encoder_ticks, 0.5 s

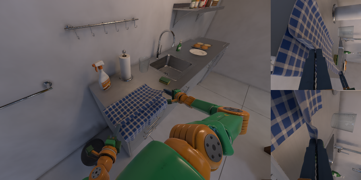R joints -58 63 27 76 -141 -12 -50, 322 -561 1000, 83 -33 -45, 41 -19 89, 2. L joints 38 18 -96 110 -25 -50 -18, 332 -129 997, 61 -68 -41, 28 -31 91, 2. Torso joints 932. Head -42 45. Camera 112 -58 1503, 52 -47 -71, -67 -74 0
1388,2768,2350,2907,448,1907,1484,2,2478,2256,952,3294,1768,1474,1844,2,932,1569,2560

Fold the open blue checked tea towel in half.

1410,2771,2385,2943,453,1971,1469,2,2514,2253,975,3298,1810,1473,1834,3,932,1571,2559
